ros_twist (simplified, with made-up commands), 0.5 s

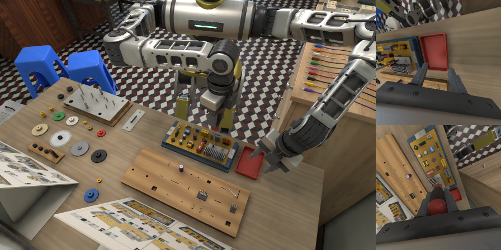R 398 92 171, 0 0 -100, -91 41 0, 29. L 442 246 50, -7 -33 -94, 52 79 -32, 50. Base. Camera 838 124 673, -61 -17 -77, -24 97 -2

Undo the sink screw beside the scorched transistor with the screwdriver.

right_twist: {linear: {x: 0.001, y: -0.002, z: 0.004}, angular: {x: 0.00, y: 0.00, z: -1.20}}
right_gripper: {position: 0.000}
left_twist: {linear: {x: 0.000, y: 0.000, z: 0.000}, angular: {x: 0.00, y: 0.00, z: 0.00}}
left_gripper: {position: 0.050}
cmd_vel: {linear: {x: 0.000, y: 0.000}, angular: {z: 0.000}}
